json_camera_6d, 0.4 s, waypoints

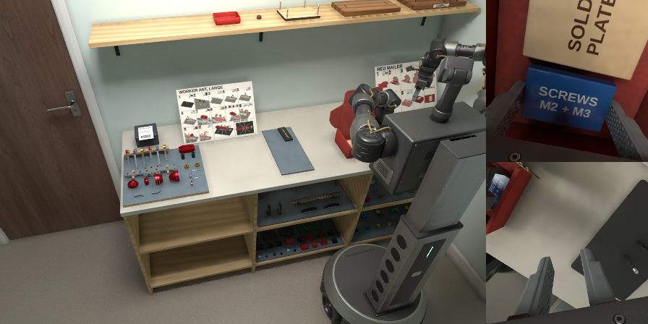R 909 -341 1876, -9 76 64, 48 -53 70, 30. L 725 -108 1959, 0 75 67, -22 -65 73, 84. Base. Camera 2037, 0 -75 -66
{"right": {"position": [0.909, -0.341, 1.876], "rotation": [-0.873, -0.371, 0.317, 0.479, -0.529, 0.701], "gripper": 0.030}, "left": {"position": [0.725, -0.108, 1.959], "rotation": [-0.975, 0.145, -0.165, -0.220, -0.649, 0.728], "gripper": 0.084}, "base": [0.000, 0.000, 0.000]}

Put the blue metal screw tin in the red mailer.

{"right": {"position": [0.909, -0.341, 1.876], "rotation": [-0.873, -0.371, 0.317, 0.479, -0.529, 0.701], "gripper": 0.030}, "left": {"position": [0.724, -0.108, 1.960], "rotation": [-0.976, 0.145, -0.165, -0.220, -0.651, 0.727], "gripper": 0.096}, "base": [0.000, 0.000, 0.000]}
